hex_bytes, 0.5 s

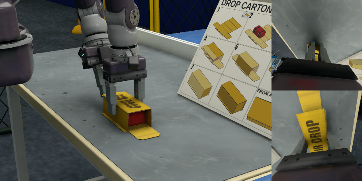R -37 382 1051, 0 100 0, -90 0 -44, 62. L -86 373 1150, 19 90 -39, 90 0 43, 16. Base. Camera 416, -1 31 95, 100 3 0

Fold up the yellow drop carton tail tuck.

8008008008008008005D87F37F97D67E1785808D32800800800
